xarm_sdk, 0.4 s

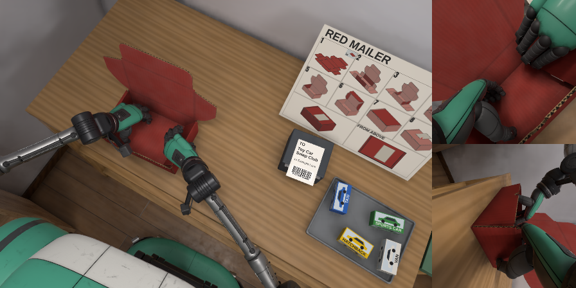R 473 137 37, 69 9 -72, -3 99 10, 29, tips 14 29 123, 21 75 125, 4 70 125, -13 71 122, -28 73 110. L 453 287 17, 1 0 -100, -98 22 -1, 68, tips 13 -4 124, 20 -88 125, 4 -86 125, -13 -87 121, -27 -90 109. Base. Camera 200 -77 960, 31 13 -94, 43 -90 2
right.set_servo_cartesian([473.0, 137.3, 37.4, 171.9, 43.3, 176.1])
right.set_gripper_position(253)
right.move_thumb(14.1, 28.9, 123.1)
right.move_index(20.8, 75.2, 125.0)
right.move_middle(3.8, 69.7, 124.5)
right.move_ring(-12.7, 70.7, 121.9)
right.move_little(-27.9, 72.8, 109.5)
left.set_servo_cartesian([452.9, 287.5, 16.5, -179.6, 0.2, -102.4])
left.set_gripper_position(598)
left.move_thumb(13.4, -4.5, 123.9)
left.move_index(20.4, -88.4, 125.2)
left.move_middle(3.7, -85.7, 124.6)
left.move_ring(-12.8, -87.5, 121.4)
left.move_little(-27.1, -90.2, 108.8)
base.move(0.0, 0.0, 0.0)

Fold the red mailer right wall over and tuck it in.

right.set_servo_cartesian([475.7, 134.0, 28.1, 172.4, 43.1, 176.4])
right.set_gripper_position(71)
right.move_thumb(16.8, 41.9, 119.9)
right.move_index(20.8, 66.3, 123.8)
right.move_middle(4.6, 61.7, 122.6)
right.move_ring(-12.7, 67.3, 121.9)
right.move_little(-28.0, 69.9, 109.5)
left.set_servo_cartesian([449.7, 289.7, -3.3, -180.2, 0.0, -102.3])
left.set_gripper_position(466)
left.move_thumb(15.4, -10.0, 124.6)
left.move_index(20.4, -86.1, 125.6)
left.move_middle(3.7, -85.8, 125.5)
left.move_little(-27.8, -89.9, 108.4)
